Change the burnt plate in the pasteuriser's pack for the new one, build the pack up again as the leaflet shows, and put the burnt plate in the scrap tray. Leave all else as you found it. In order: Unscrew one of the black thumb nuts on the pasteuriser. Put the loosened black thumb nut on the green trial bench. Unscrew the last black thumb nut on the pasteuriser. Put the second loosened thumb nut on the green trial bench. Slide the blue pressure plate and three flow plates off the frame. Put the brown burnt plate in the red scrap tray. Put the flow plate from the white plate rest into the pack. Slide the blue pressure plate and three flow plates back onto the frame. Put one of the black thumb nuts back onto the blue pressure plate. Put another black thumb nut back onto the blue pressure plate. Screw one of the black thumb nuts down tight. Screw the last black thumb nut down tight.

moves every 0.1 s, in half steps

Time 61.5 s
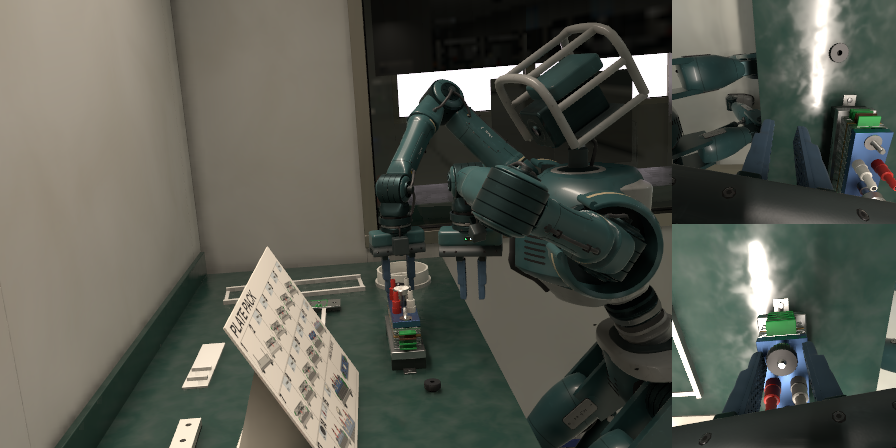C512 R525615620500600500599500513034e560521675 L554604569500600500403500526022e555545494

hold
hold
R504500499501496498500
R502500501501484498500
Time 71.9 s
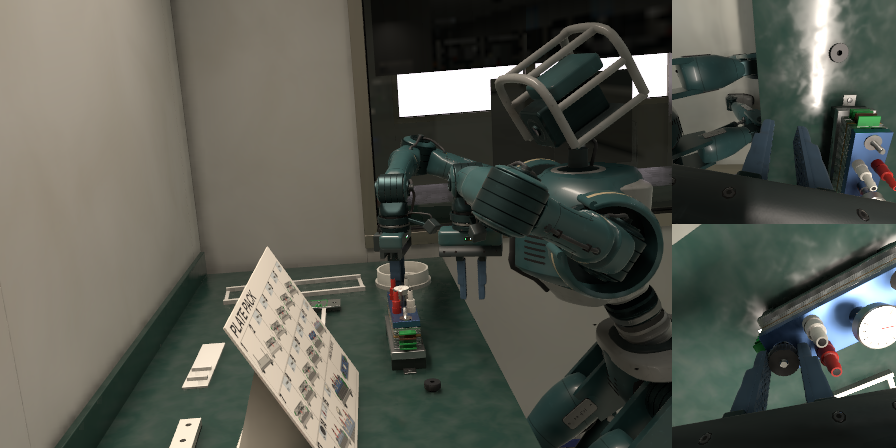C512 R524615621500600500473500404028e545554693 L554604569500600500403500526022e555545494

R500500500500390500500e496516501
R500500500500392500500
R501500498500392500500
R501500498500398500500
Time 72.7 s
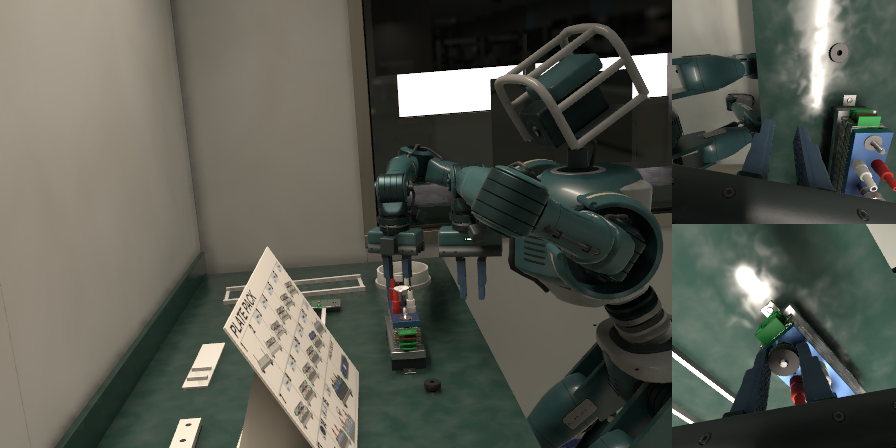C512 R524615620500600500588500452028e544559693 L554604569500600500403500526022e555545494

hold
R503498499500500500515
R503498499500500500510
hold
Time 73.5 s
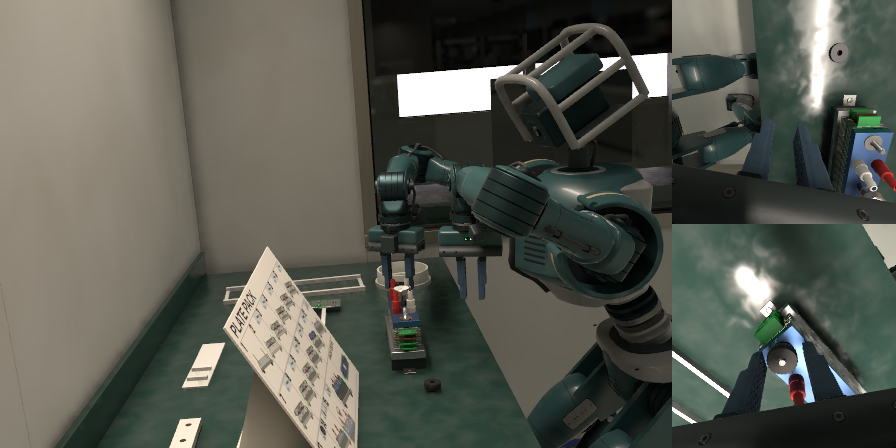C512 R525613620500600500586500448038e544558693 L554604569500600500403500526022e555545494

R500478500500566500500
R500494500500596500500e505478497
R497500501500606500500
R498500499500608500500 L500500500
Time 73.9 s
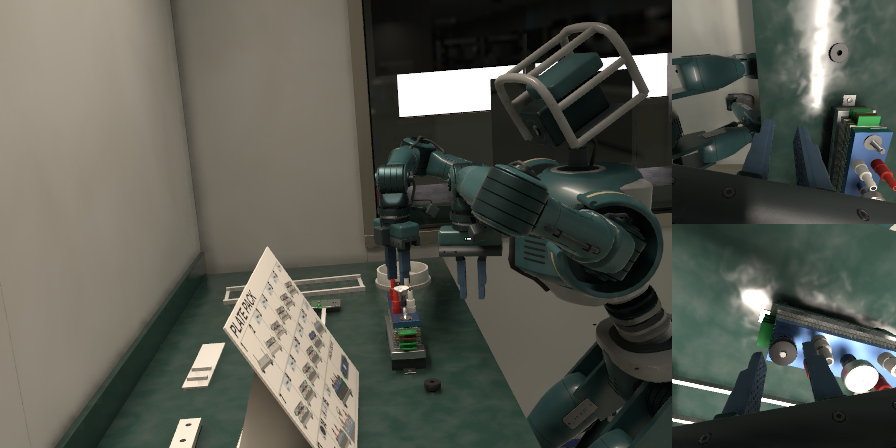C512 R524610621500600500537500407038e545554693 L554604569500600500403500526022e555545494

R500502500500606500500e508480496
R500500500500608500500
R502498501500608500500
R500500500500608500500e508478496
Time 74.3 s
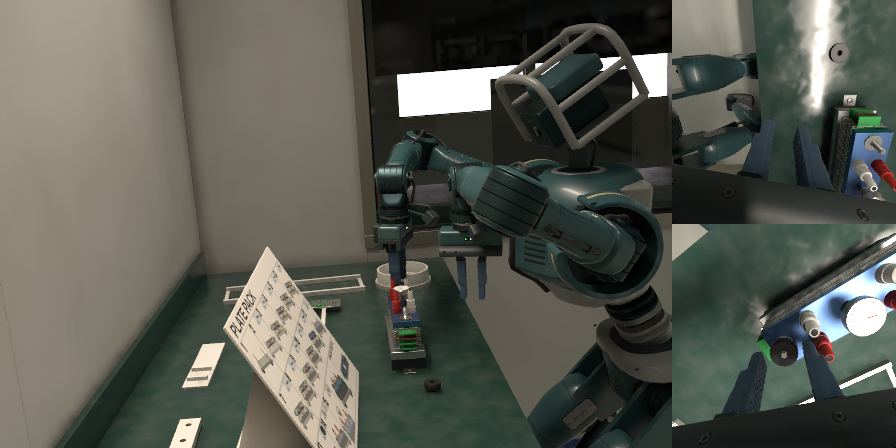C512 R524610621500600500467500406038e547550692 L554604569500600500403500526022e555545494

R500500500500608500500
R500500500500610500500
R499500502500608500500e509476497
R499498502500608500500
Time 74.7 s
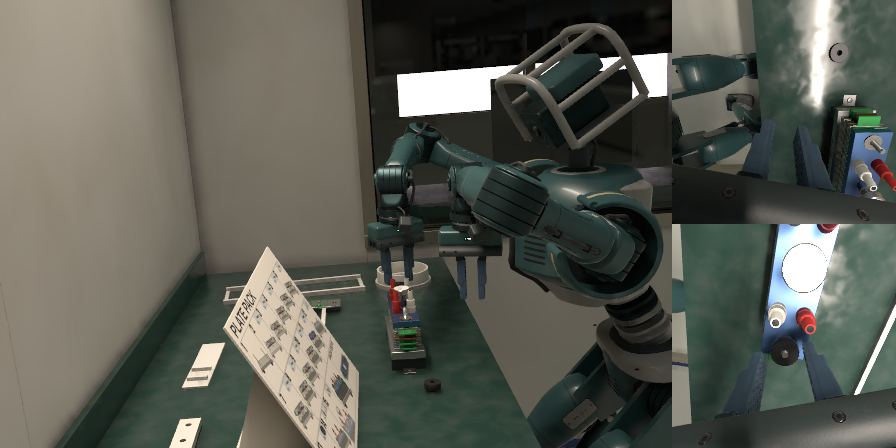C512 R525610621500600500405500470038e548545691 L554604569500600500403500526022e555545494

R500498500499608502500
R501500498499608502500e513474492
R501502498500608500500
R500500500500608500500
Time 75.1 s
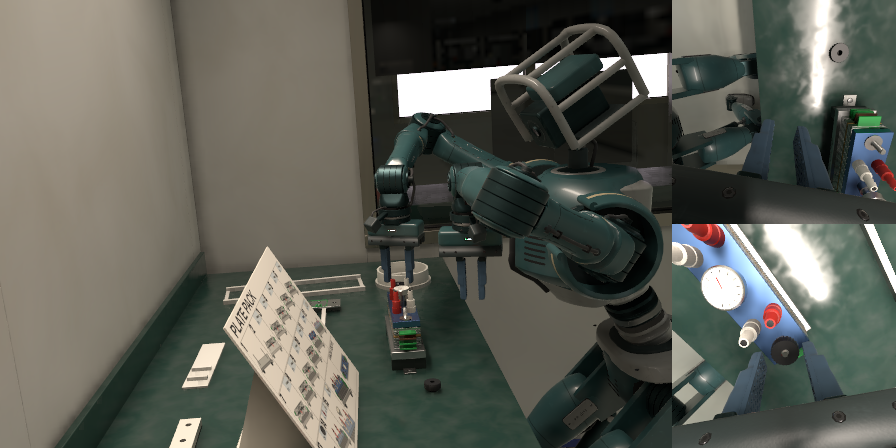C512 R525610621500600500414500550038e551539689 L554604569500600500403500526022e555545494

R500500500500608500500e513470487
R501500498500608500500
R499498497500608500500
R500500500500608500500e516468484
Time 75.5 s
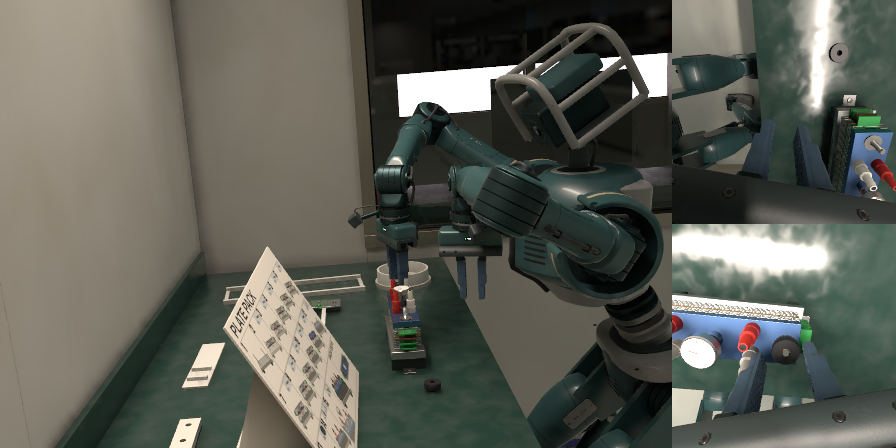C512 R525610620500600500479500598038e553533686 L554604569500600500403500526022e555545494

R499500502500606500500
R498500499500606500500
R498500499500606500500e521468473
R500498500500610500500
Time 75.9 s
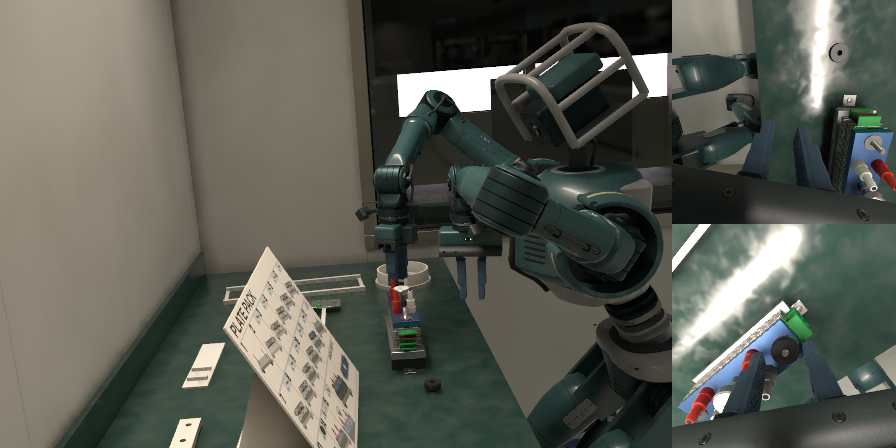C512 R524610620500600500556500583038e557526681 L554604569500600500403500526022e555545494

R502498501500610500500e513480485
R500502500500602500500
R498516499500576500500
R499526497500546500500
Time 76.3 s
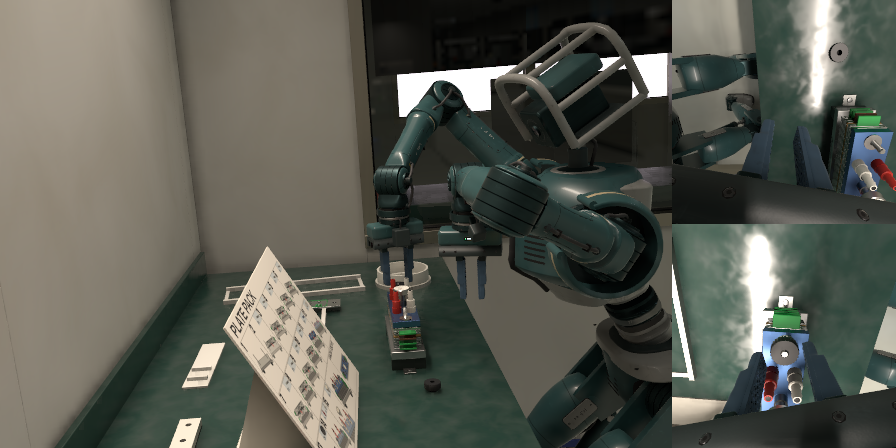C512 R524611620500600500597500524038e560522677 L554604569500600500403500526022e555545494

R501524498500524500500
R502512501
hold
R500500500
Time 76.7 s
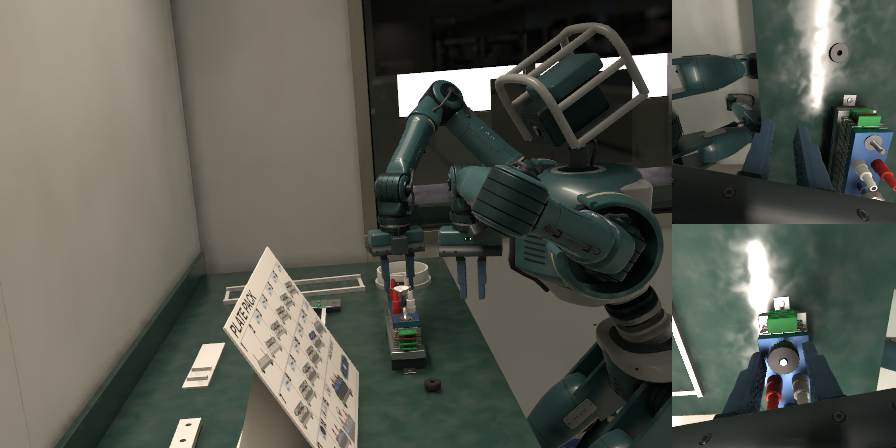C512 R524615620500600500599500513038e559522675 L554604569500600500403500526022e555545494

R500500500500498500462
hold
hold
hold
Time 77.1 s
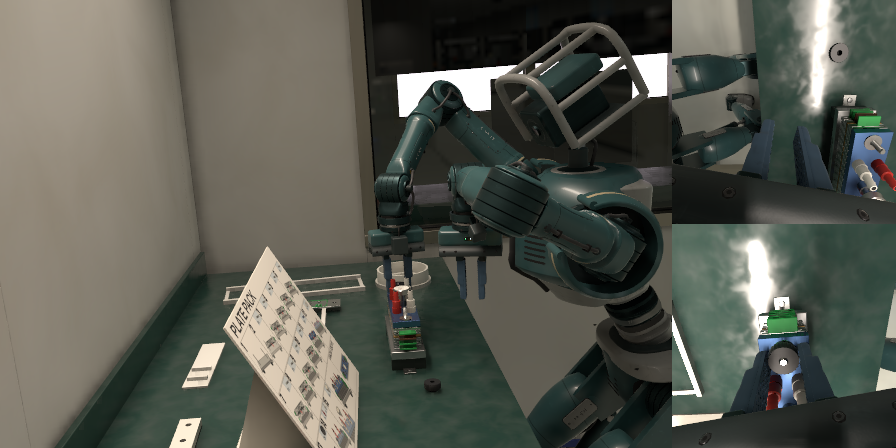C512 R524615620500600500599500514029e559522675 L554604569500600500403500526022e555545494

R500500500500498500500
R500500500500486500500
R500498500500466500500
R499498502500434500500
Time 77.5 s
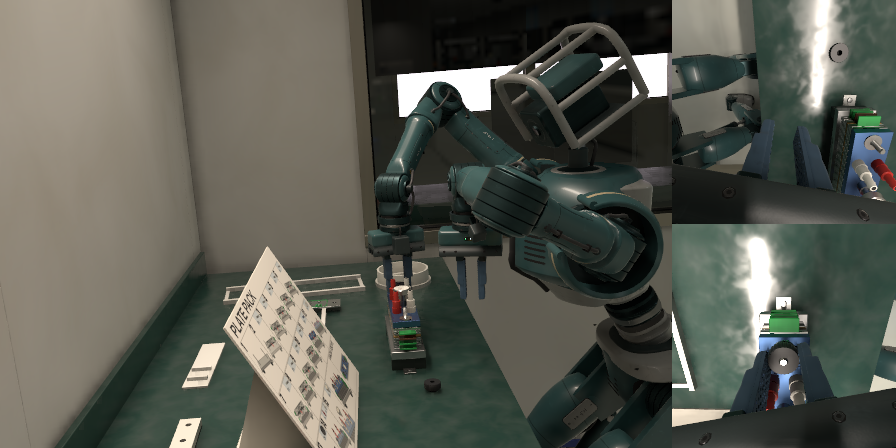C512 R524615620500600500597500526029e559523676 L554604569500600500403500526022e555545494

R499498502500406500500
R500500500500394500500
R500500500500392500500
R498500499500392500500
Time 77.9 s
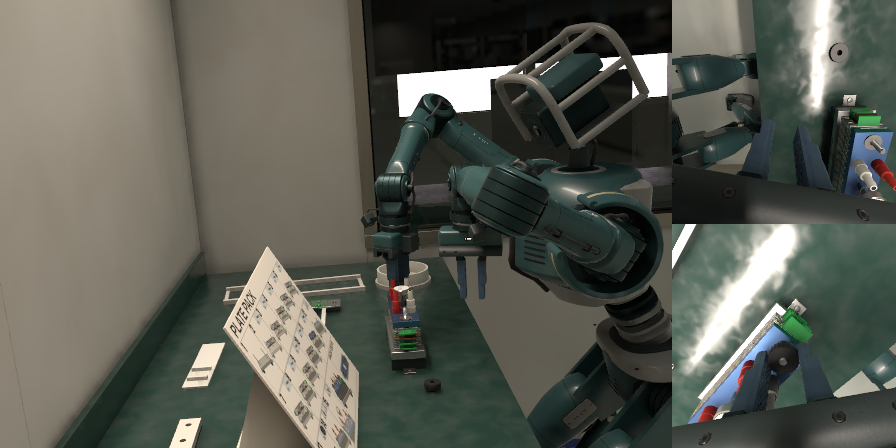C512 R525615620500600500552500586029e554530683 L554604569500600500403500526022e555545494

R498498499500392500500
R498498499500394500500
R498498499500392500500e489526513
R496498499500392500500
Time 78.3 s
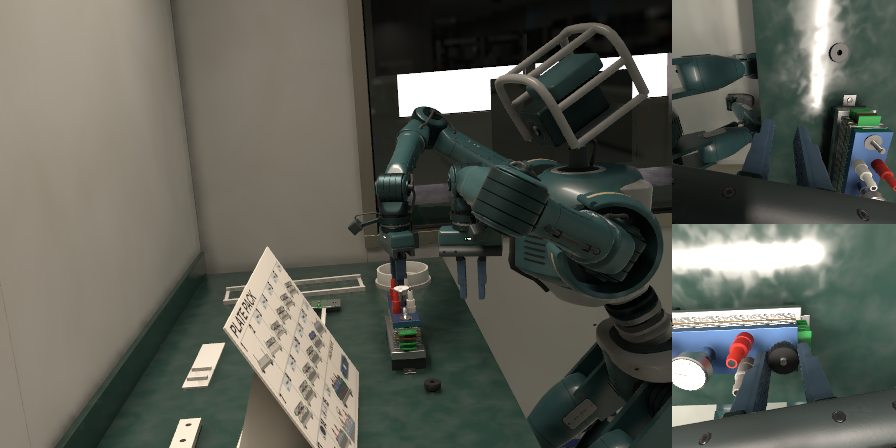C512 R525615621500600500482500598029e551537687 L554604569500600500403500526022e555545494

R497498497500392500500
R497500497499392502500
R497500495499390502500e491520508
R499500496500390500500
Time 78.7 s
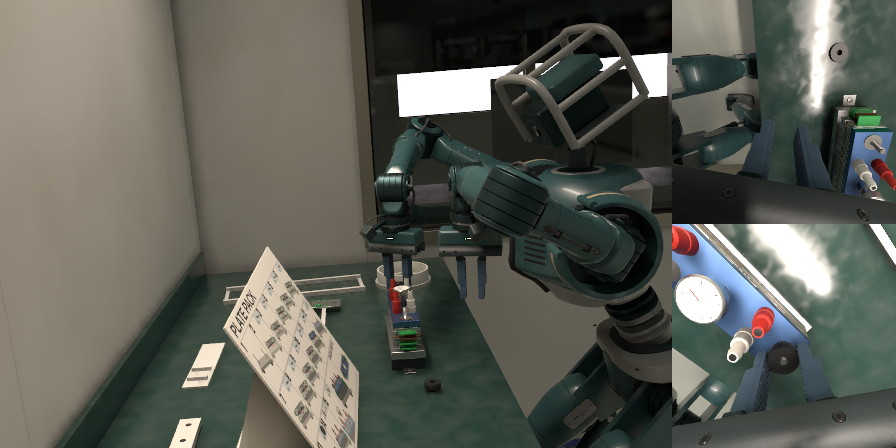C512 R525615621500600500410500544029e549543690 L554604569500600500403500526022e555545494

R499500496498392499500
R499498496498394499500e492520506
R501498496498392499500
R501498496498392499500
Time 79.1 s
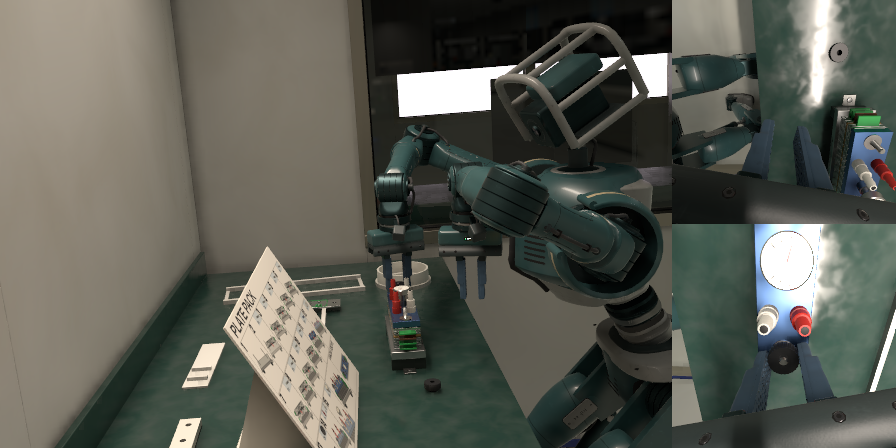C512 R524614621500600500406500465029e547548691 L554604569500600500403500526022e555545494

R503500497498390499500
R503500497498390499500e495518503
R503500497499392497500
R503500497501390498500
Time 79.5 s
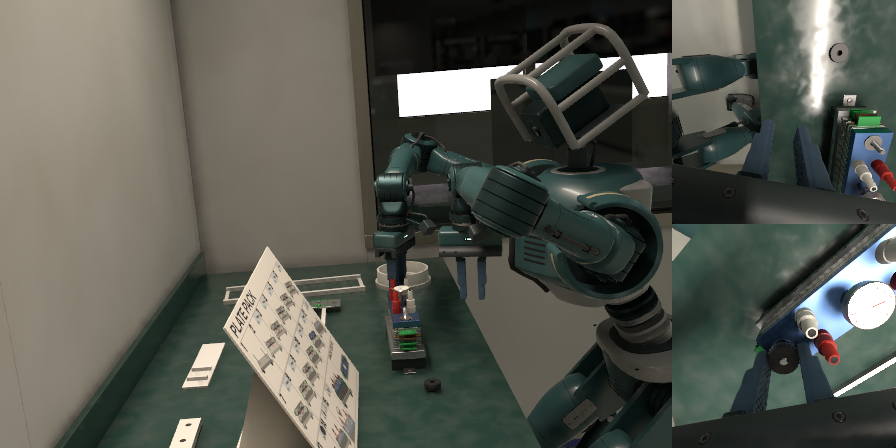C512 R524614621500600500463500407029e546552692 L554604569500600500403500526022e555545494

R504500499501392498500e495516503
R504500499501392498500
R504500499501392498500
R504500501501390498500e496514501
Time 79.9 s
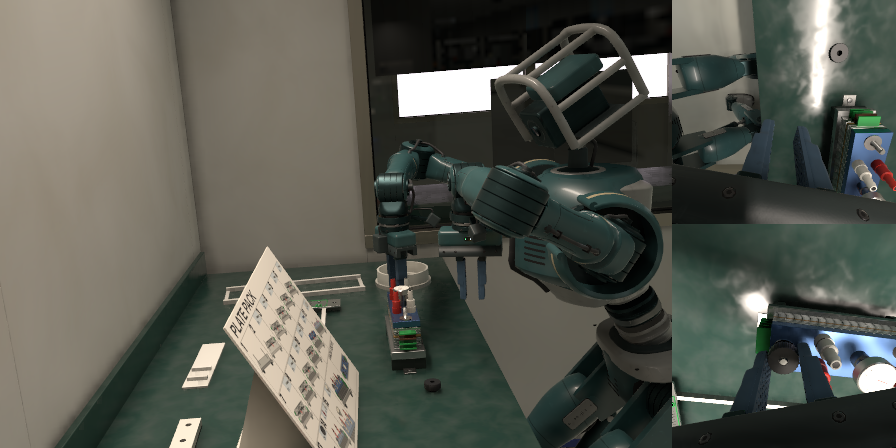C512 R524614620500600500543500410029e544557693 L554604569500600500403500526022e555545494

R504500501501396498500
R504500501501422498500
R504500501500452500500
R501500503502476501500
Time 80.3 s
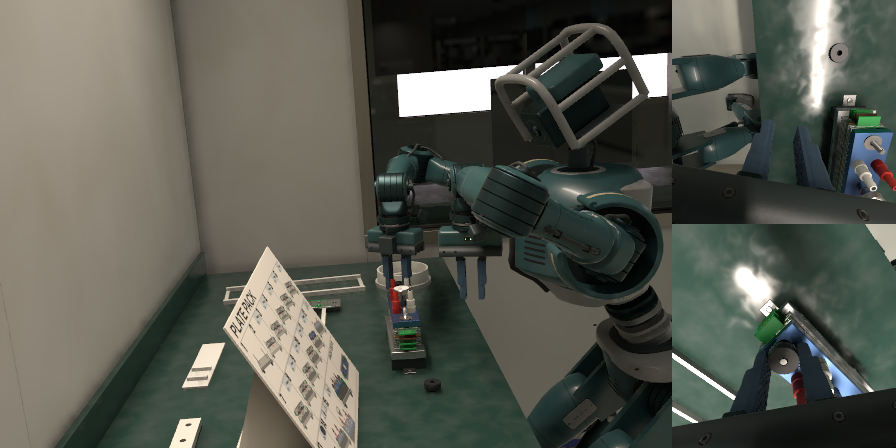C512 R524614620500600499586500449029e544559693 L554604569500600500403500526022e555545494

hold
R501500503
hold
R501500503501502498514
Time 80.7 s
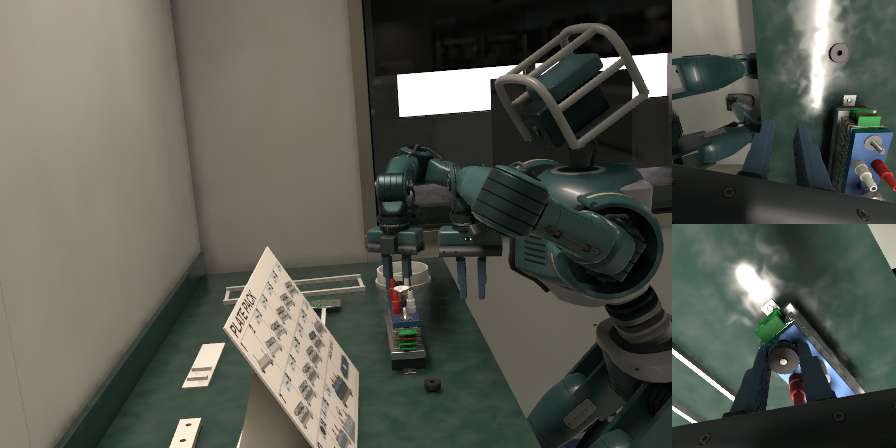C512 R524614620500600499588500453029e544559693 L554604569500600500403500526022e555545494

R501500503501502498509
hold
R503500499502500501500
R503496499502502501500
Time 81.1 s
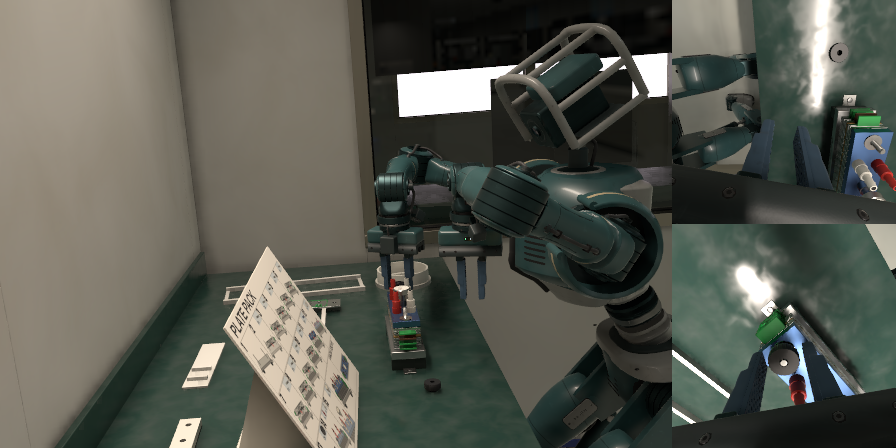C512 R524614620500600500588500452038e544559693 L554604569500600500403500526022e555545494

R500482500500516500500
R497470501500534500500
R499478502500566500500e508474501
R500492500500594500500
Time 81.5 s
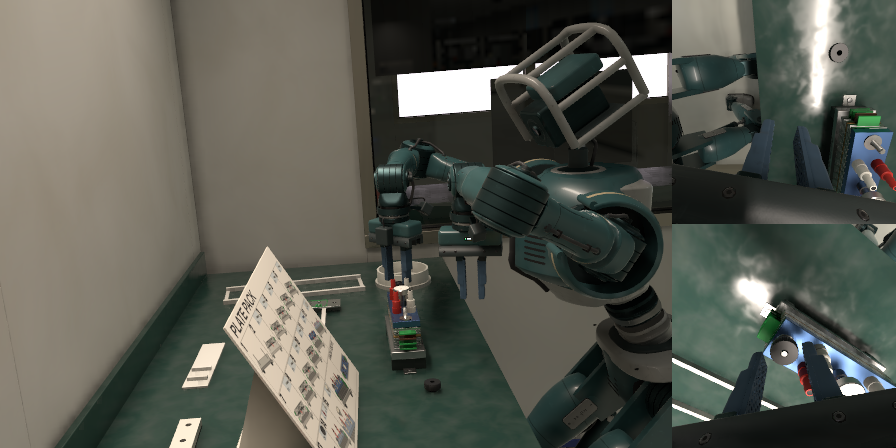C512 R524610621500600500564500423038e545556693 L554604569500600500403500526022e555545494

R500500500500604500500
R501502498500608500500e507480498
R500500500500608500500
R500498500500608500500
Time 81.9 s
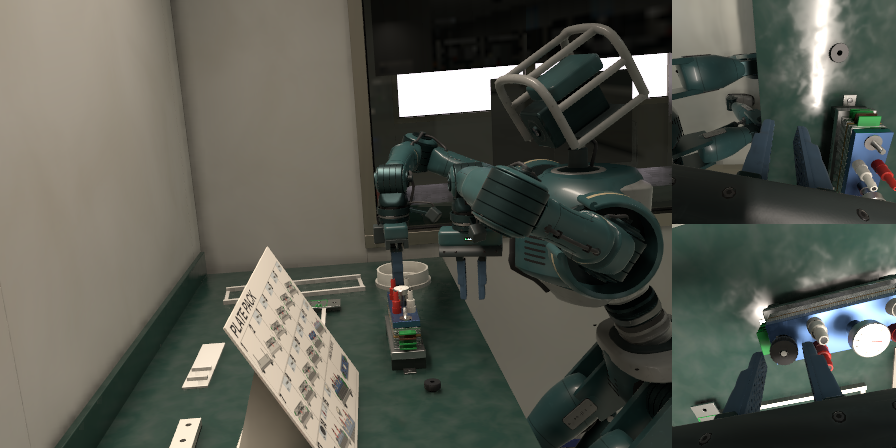C512 R524610621500600500498500400038e546551692 L554604569500600500403500526022e555545494

R500500500500608500500e507478498
R500502500500608500500
R500500500500610500500
R500500500500608500500e509476497
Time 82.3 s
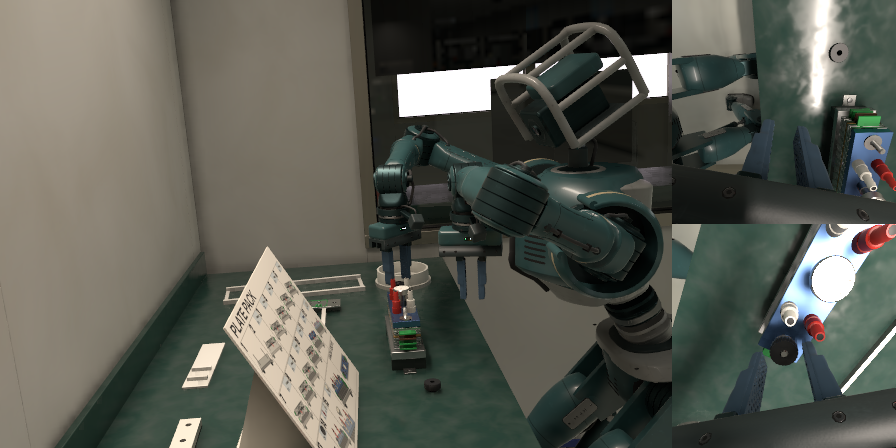C512 R524610621500600500418500443038e547547692 L554604569500600500403500526022e555545494

R500500500499608502500
R500498500499606502500
R500500500500606500500e511474491
R501500498500610500500
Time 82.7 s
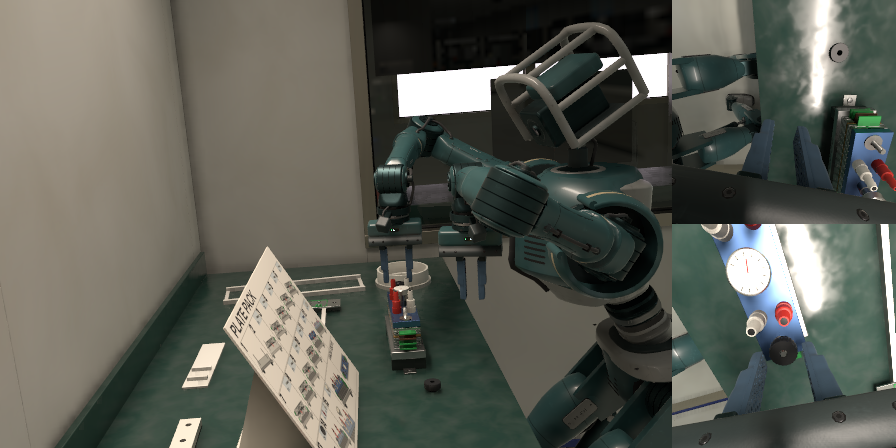C512 R525610621500600500402500521038e550542690 L554604569500600500403500526022e555545494

R501498498500608500500
R500498500500606500500e514472490
R500500500500608500500
R503500499500610500500
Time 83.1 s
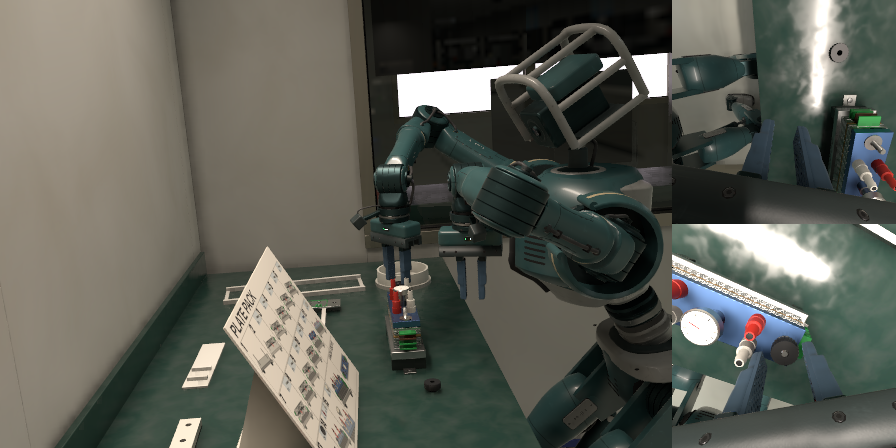C512 R525610620500600500440500580038e552536687 L554604569500600500403500526022e555545494

R500500500500608500500e516468484
R500500500500608500500
R500500500500608500500
R500502500500608500500
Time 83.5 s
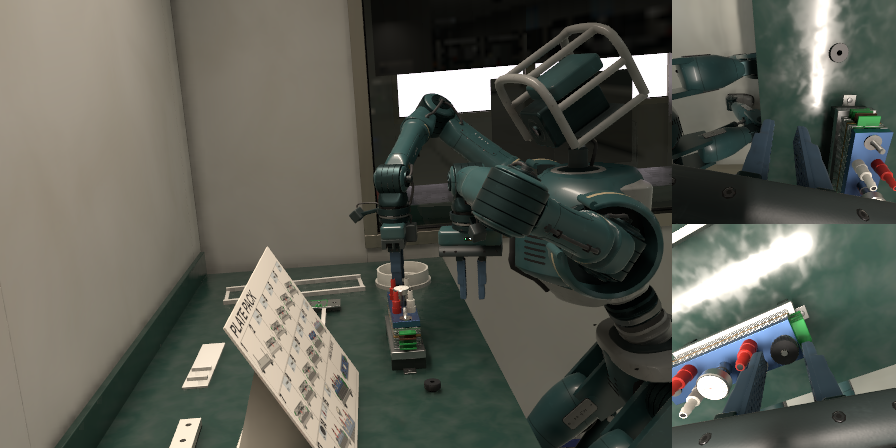C512 R525610620500600500529500596038e556529684 L554604569500600500403500526022e555545494

R500502500500608500500e521466473
R500500500500608500500
R500498500500608500500e511482487
R500502500500604500500
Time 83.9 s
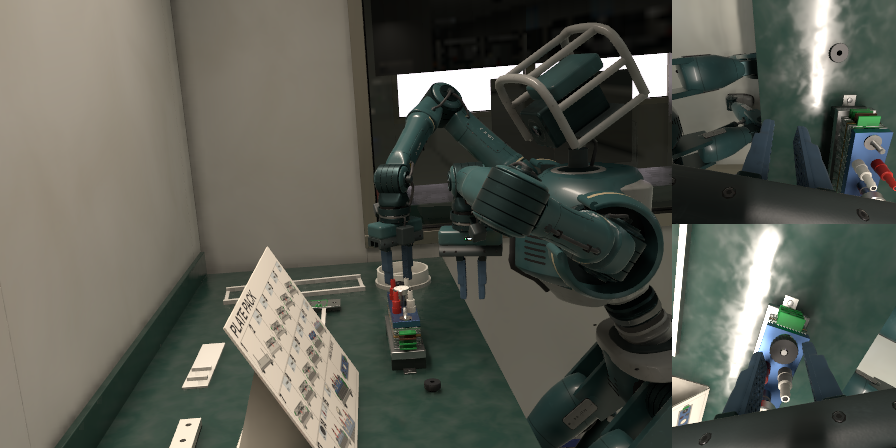C512 R524610620500600500590500544038e559523679 L554604569500600500403500526022e555545494

R499516502500578500500
R502526501500548500500
R500522500500522500500
R498510499
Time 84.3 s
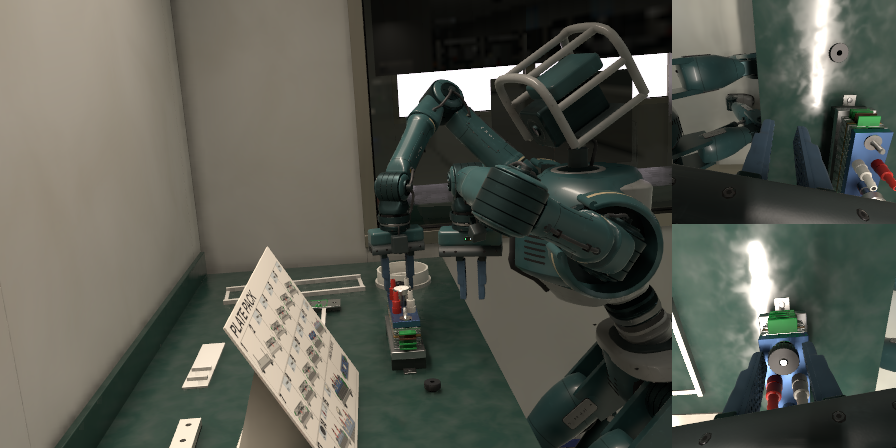C512 R524614620500600500599500513038e560521675 L554604569500600500403500526022e555545494

R500504500
R500502500500500500500
hold
R500500500500500500462
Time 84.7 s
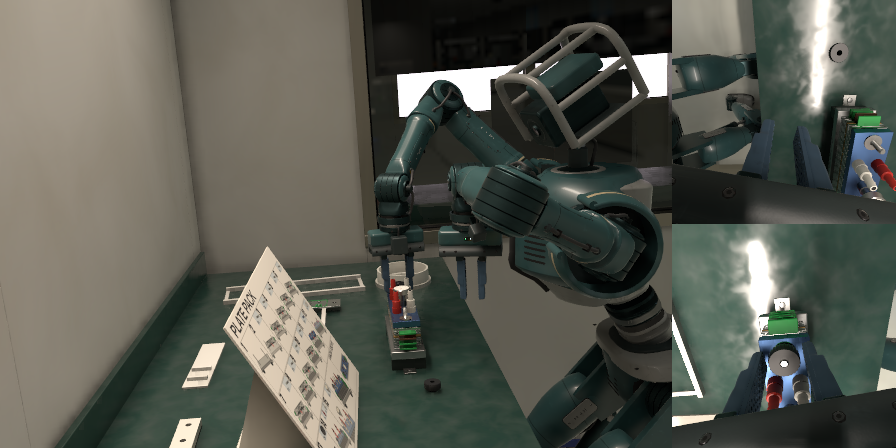C512 R524615620500600500599500513038e559521675 L554604569500600500403500526022e555545494

hold
hold
hold
R500500500500498500500
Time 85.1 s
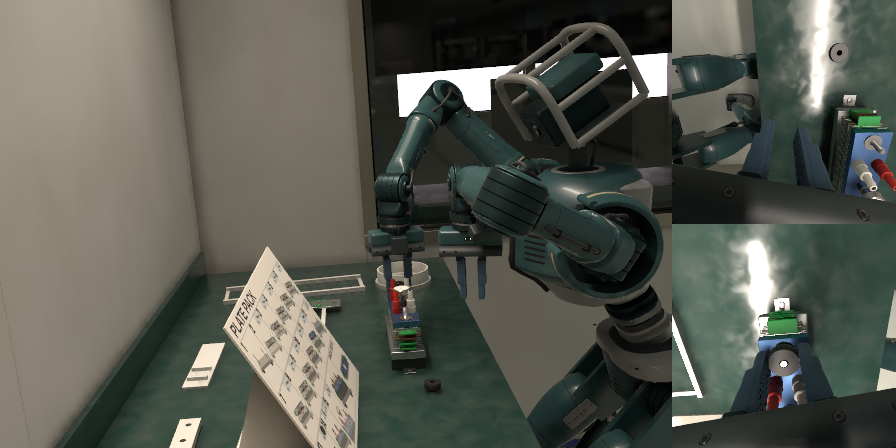C512 R524615620500600500599500513029e559521675 L554604569500600500403500526022e555545494

R500498500500484500500
R500498500500464500500
R500496500500434500500
R500496500500408500500
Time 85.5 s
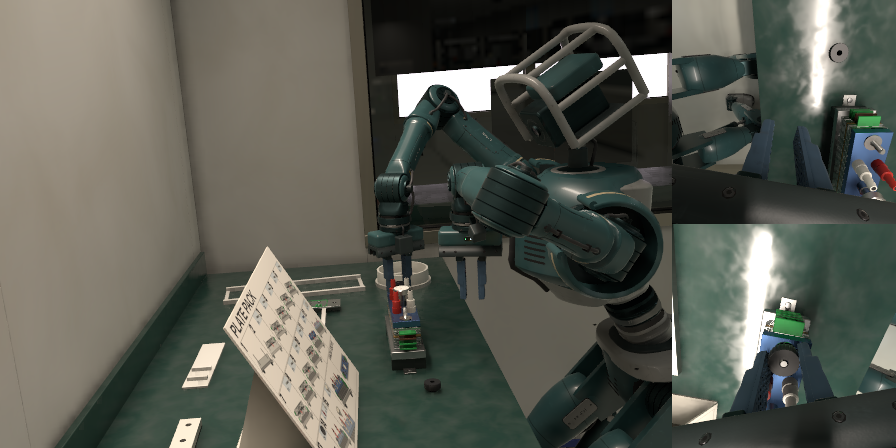C512 R524615620500600500587500549029e558524678 L554604569500600500403500526022e555545494

R500498500500394500500
R500498500500392500500
R500498500500394500500
R499498502500392500500
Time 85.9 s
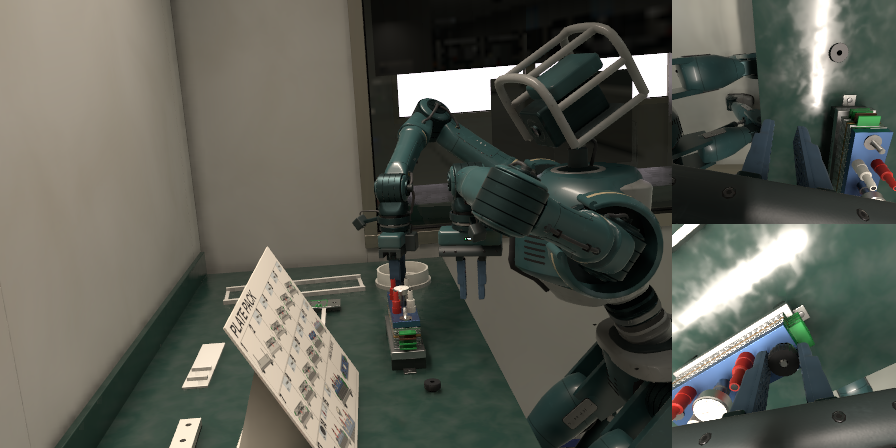C512 R525615620500600500533500594029e553532684 L554604569500600500403500526022e555545494

R499496502500392500500
R501496503500392500500e491524516
R500496500500394500500
R500498500500394500500
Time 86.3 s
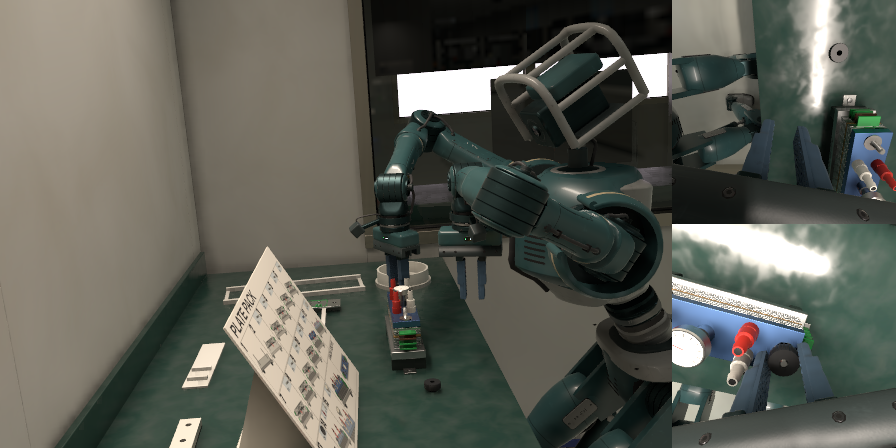C512 R525615621500600500453500588029e551538688 L554604569500600500403500526022e555545494

R500498500500392500500e491524510
R500498500500390500500
R501498498500392500500
R501498498500392500500e492520506
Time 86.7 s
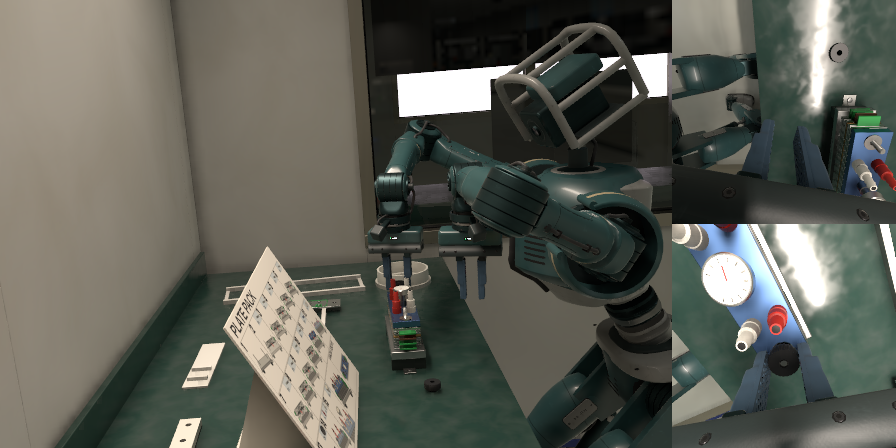C512 R525614621500600500401500515029e548544690 L554604569500600500403500526022e555545494

R501500498500392500500
R499500497500390500500
R501500498498390499500e492522506
R501500498498392499500
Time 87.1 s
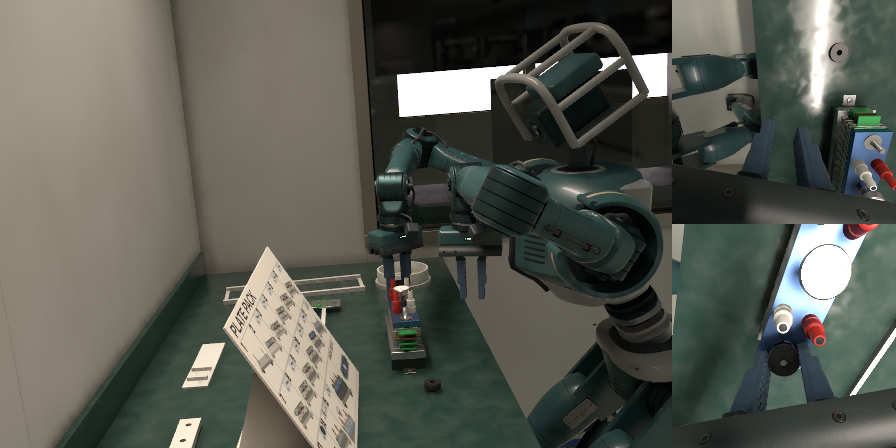C512 R524614621500600500422500437029e547549692 L554604569500600500403500526022e555545494

R501500498500392500500
R500502500500392500500e495518503
R500502500500394500500
R501500498500392500500
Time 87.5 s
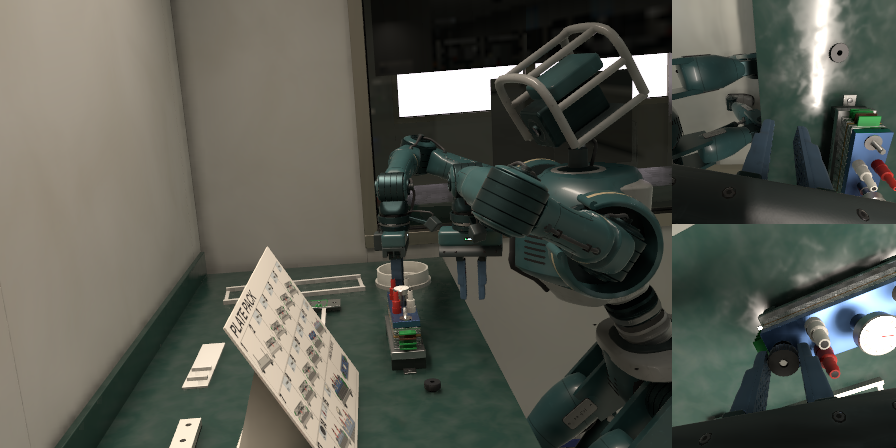C512 R524614621500600500483500402029e545553693 L554604569500600500403500526022e555545494

R500500500500390500500
R500500500501394498500e496514501
R500500500501392498500
R500500500500398500500
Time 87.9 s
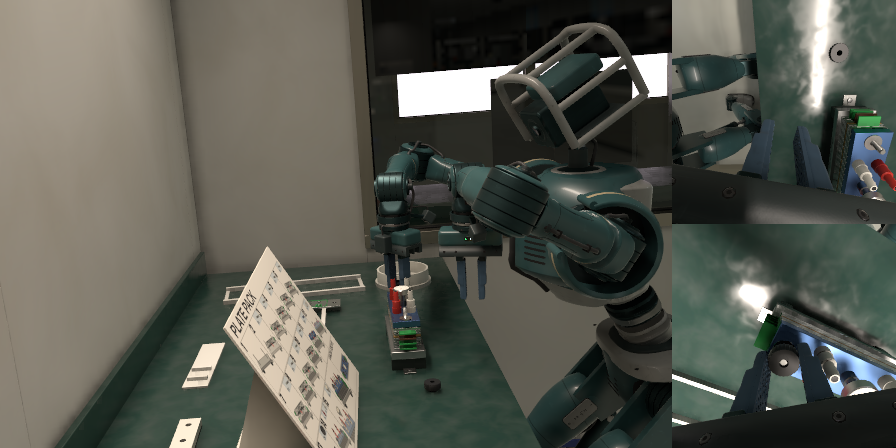C512 R524614620501600500569499428029e544557693 L554604569500600500403500526022e555545494

R500496500500424500500
R500494500500452500500e502498501
R500496500500476500500
hold
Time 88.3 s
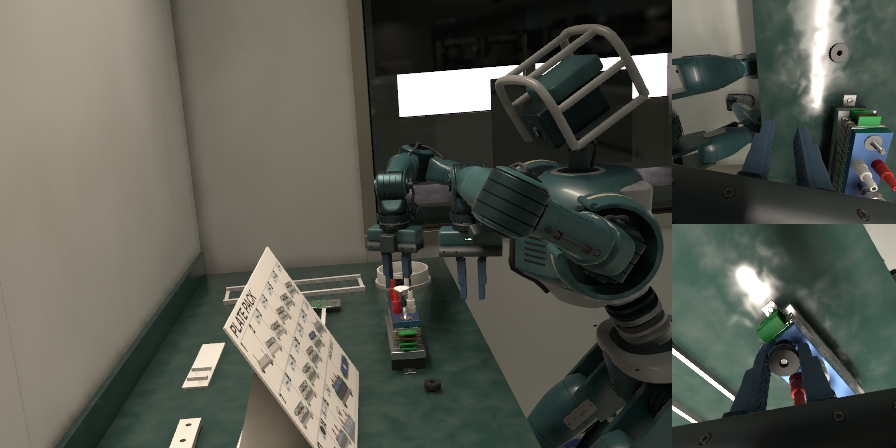C512 R524613620501600500588500453029e544558693 L554604569500600500403500526022e555545494

hold
hold
R502494501
R503486499
R501478498
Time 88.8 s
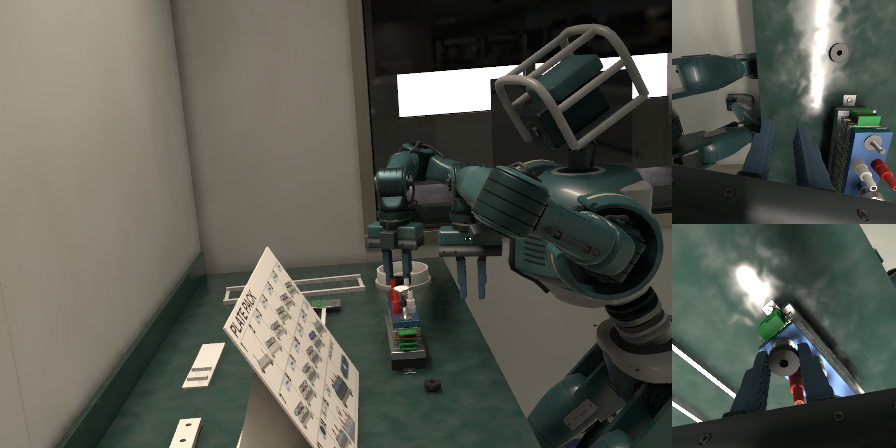C512 R524611620500600500588500453029e544557693 L554604569500600500403500526022e555545494

R500472500
R504466508
R508466520
R512486540500504500500
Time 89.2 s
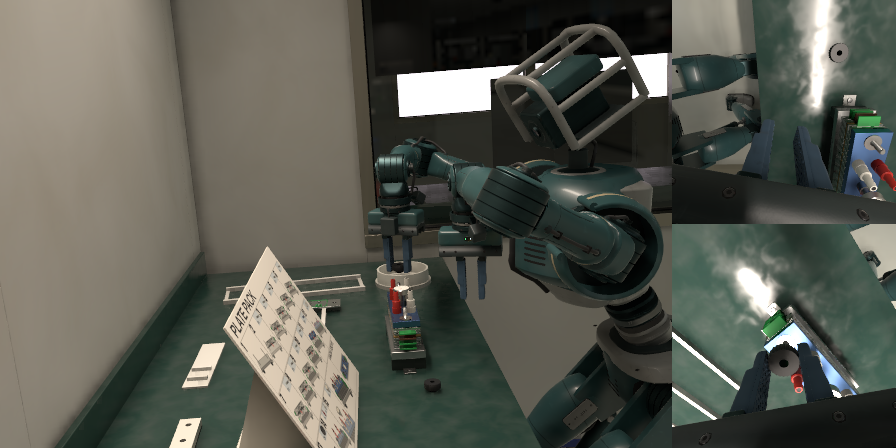C512 R525604623500600500588500452029e546555695 L554604569500600500403500526022e555545494

R518506556500508500500
R518516562500510500500
R518516562500508500500e540510553
R518514561503508499500
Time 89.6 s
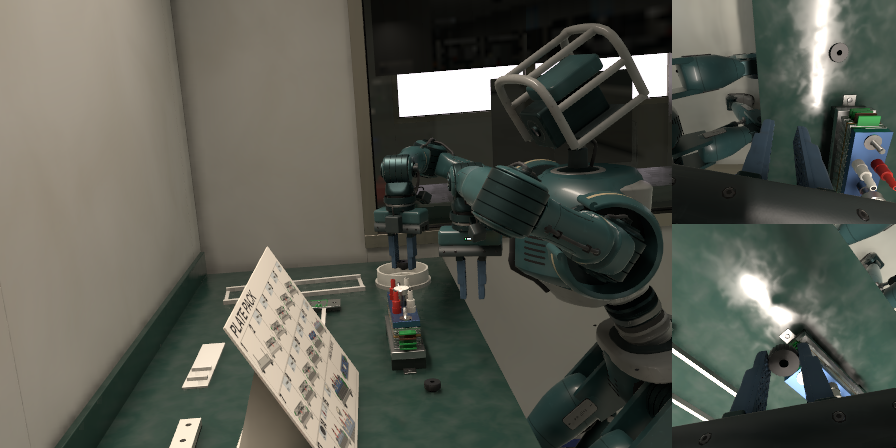C512 R529608637500600500584500446029e554558706 L554604569500600500403500526022e555545494

R518514561502508501500
R521530553500506500500
R523548545
R523556541
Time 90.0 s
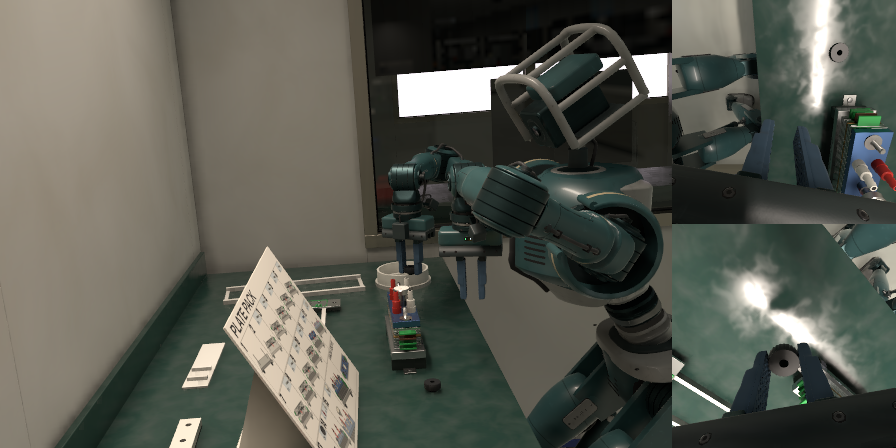C512 R534616648500600500582500443029e563563716 L554604569500600500403500526022e555545494

R520560536
R512560523
R505560512e508518509
R504558508
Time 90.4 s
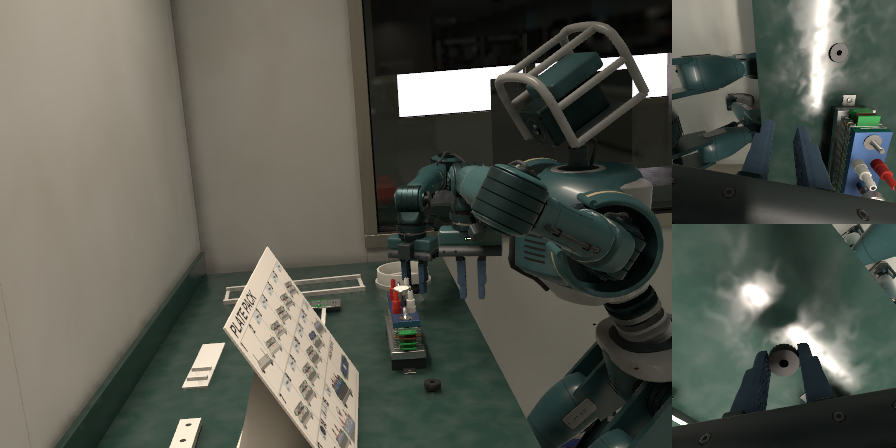C512 R536629653500600500583500444029e568569721 L554604569500600500403500526022e555545494

R506556508
R503550505
R500538500
R501526498
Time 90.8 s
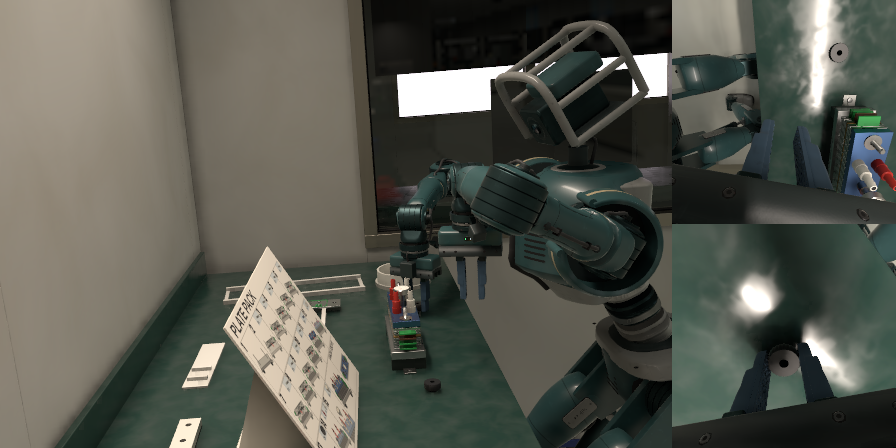C512 R537639654500600500583500444029e568573722 L554604569500600500403500526022e555544494

R500514500
R498506499
hold
R500500500
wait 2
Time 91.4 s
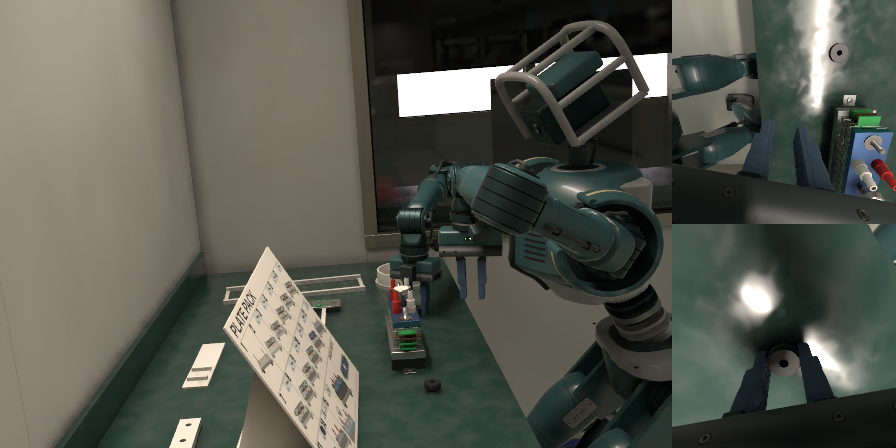C512 R537640654500600500583500444029e568574721 L554604569500600500403500526022e555544494

R500500500500500500515
hold
hold
hold
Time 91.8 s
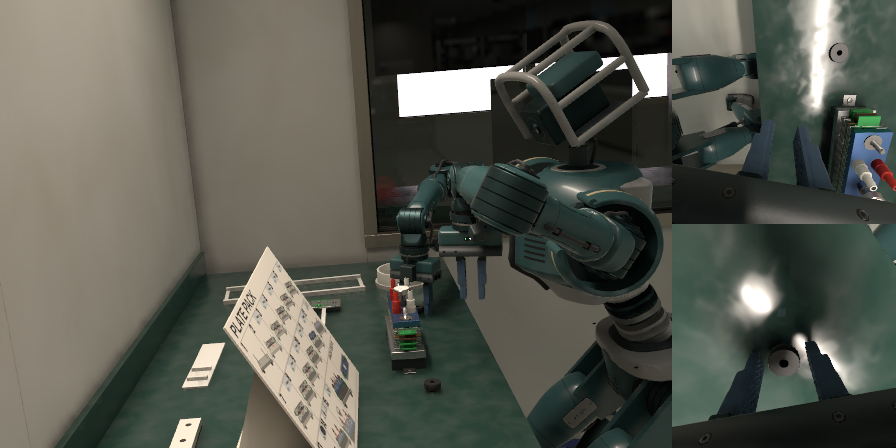C512 R537640654500600500583500444044e568574721 L554604569500600500403500526022e555544494

R501492498
R501478498
R500468500
R499466502
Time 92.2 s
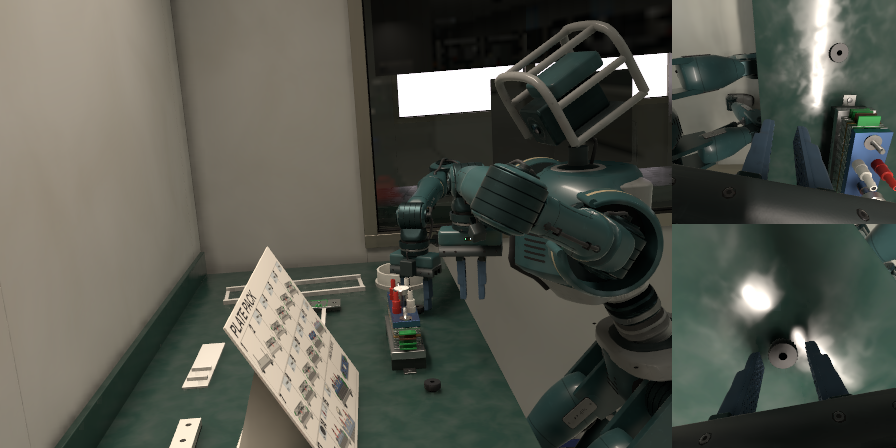C512 R537636653500600500583500443044e568573722 L554604569500600500403500526022e555544494

R499464497500508500520
R497462489500524500500
R493458483500534500500
R490458484501538498500e487474487
